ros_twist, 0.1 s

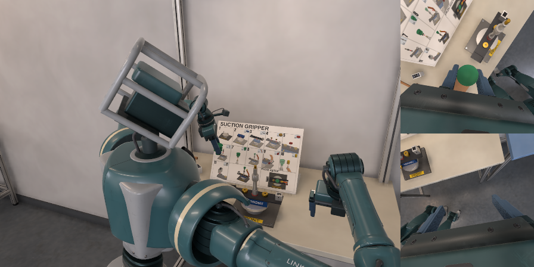R 399 -300 1104, 34 18 -92, 47 -88 1, 110. L 457 270 1082, 28 -17 -95, -65 -76 -5, 40. Base. Camera -257 -634 1644, 52 76 -39, 81 -59 -6

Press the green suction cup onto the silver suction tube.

right_twist: {linear: {x: 0.000, y: 0.000, z: 0.000}, angular: {x: 0.00, y: 0.00, z: 0.00}}
right_gripper: {position: 0.110}
left_twist: {linear: {x: 0.097, y: -0.238, z: 0.037}, angular: {x: -0.01, y: 0.05, z: -0.07}}
left_gripper: {position: 0.030}
cmd_vel: {linear: {x: 0.000, y: 0.000}, angular: {z: 0.00}}
